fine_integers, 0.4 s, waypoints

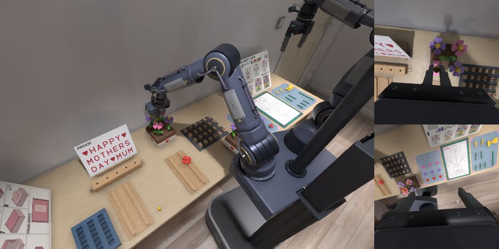R 402 -251 522, 0 0 -100, 0 -100 0, 110. L 510 443 223, 27 5 -96, 20 -98 0, 15. Base. Camera -189 653 924, 60 -34 -73, -45 -89 4
40162,-25082,52179,31408,6,-29,11000,51000,44348,22350,-30695,-3090,-4292,1498,0,0,0

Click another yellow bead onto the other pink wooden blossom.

40149,-25109,52181,31405,6,-20,11000,50918,44361,20049,-30682,-3089,-4321,0,4,0,3
